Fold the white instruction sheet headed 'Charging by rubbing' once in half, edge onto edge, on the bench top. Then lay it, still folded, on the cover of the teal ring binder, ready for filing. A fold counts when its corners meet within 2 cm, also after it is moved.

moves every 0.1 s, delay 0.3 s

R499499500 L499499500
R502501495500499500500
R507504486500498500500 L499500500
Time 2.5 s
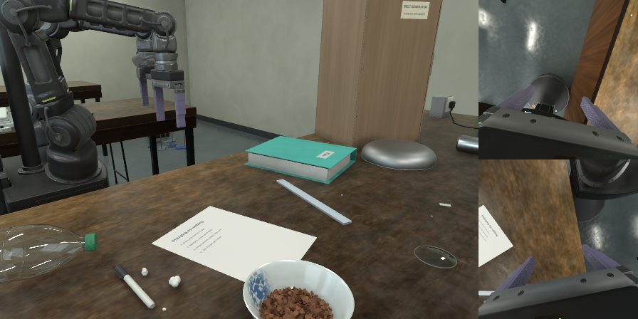C519 R450554491500600500435500576110e369478468 L419554562500600500565500424110e335479566

R512506477500498500500
R516508471500497500500
R519510465500496499500
R521512461500495499500
R523512459499495500500
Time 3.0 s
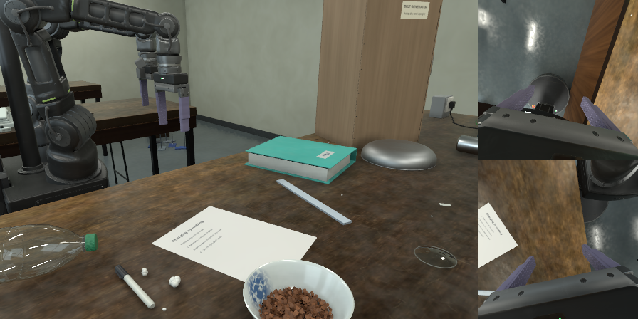C519 R455556483500600500433499574110e372478467 L419554562500600500565500424110e335479566

R524512458499495500500
R523512458500495499500
R523512457500495499500
R523512457499495499500
R523513458499495499500
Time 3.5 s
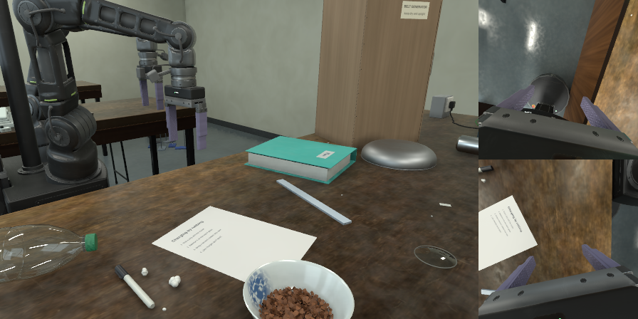C519 R468563461499600501426499568110e383479464 L419554562500600500565500424110e335479566

R523513459499495499500
R523514459499495499500
R523515459500495499500
R523516460500496499500
R523518461499496499500
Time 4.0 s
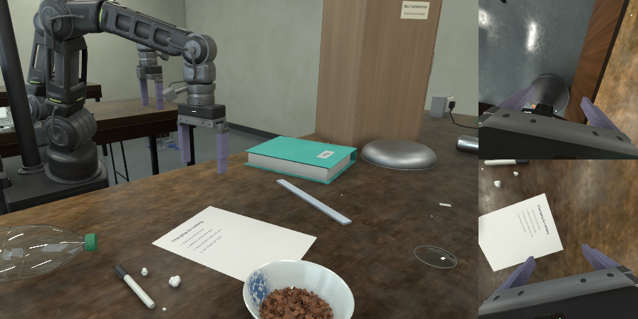C519 R481571437499600500420499560110e400482461 L419554562500600500565500424110e335479566

R522520462499497499500
R519522466500498499500
R515524473e522524485
R512522480
R509517484
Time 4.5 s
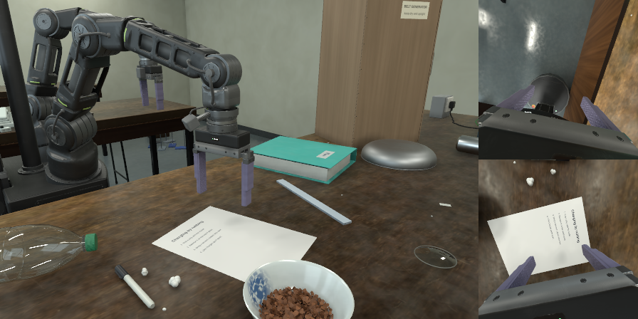C519 R493582415499600500416499554110e419493455 L419554562500600500565500424110e335479566

R505510491
hold
R499499500
hold
hold
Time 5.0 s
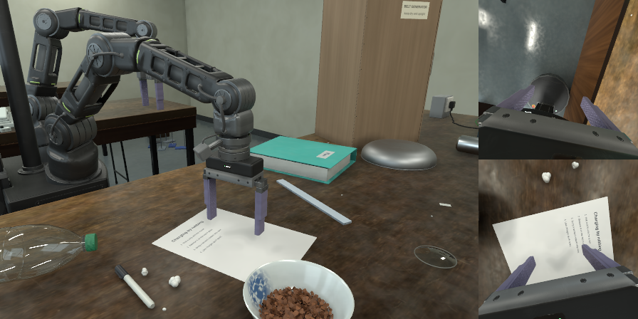C519 R499591406500600501415499553110e428503449 L419554562500600500565500424110e335479566

hold
hold
R498498501
hold
R498498500
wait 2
R499507500
